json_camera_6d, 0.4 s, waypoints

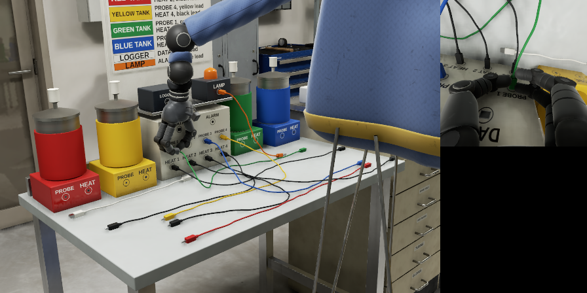R -142 14 1642, -9 91 40, -68 24 -69, 5, tips 0 -15 159, 15 11 159, -15 13 161. Base. Camera 575, -3 -96 -28
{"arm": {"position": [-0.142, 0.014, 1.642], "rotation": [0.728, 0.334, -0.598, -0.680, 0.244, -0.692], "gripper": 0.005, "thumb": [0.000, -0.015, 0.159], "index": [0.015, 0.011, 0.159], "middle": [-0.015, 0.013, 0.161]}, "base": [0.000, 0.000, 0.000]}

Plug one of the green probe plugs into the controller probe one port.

{"arm": {"position": [-0.143, 0.015, 1.644], "rotation": [0.729, 0.337, -0.596, -0.679, 0.245, -0.692], "gripper": 0.000, "thumb": [0.000, -0.009, 0.155], "index": [0.015, 0.007, 0.157], "middle": [-0.015, 0.006, 0.158]}, "base": [0.000, 0.001, 0.000]}
